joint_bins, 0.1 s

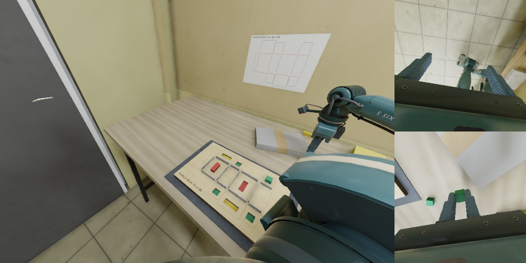R joints 87 123 -83 101 -88 94 -33, 169 -631 80, 0 -1 -100, 20 -98 1, 19. L joints 73 79 -56 118 -84 107 -124, 360 369 127, 0 0 -100, 30 -95 0, 110. Torso joints 328. Base. Head -34 35. Camera 102 -50 424, 68 -46 -57, -56 -83 0

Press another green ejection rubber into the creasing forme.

128 124 129 142 129 128 146 0 127 128 128 128 127 127 128 255 130 128 128 128 128 128
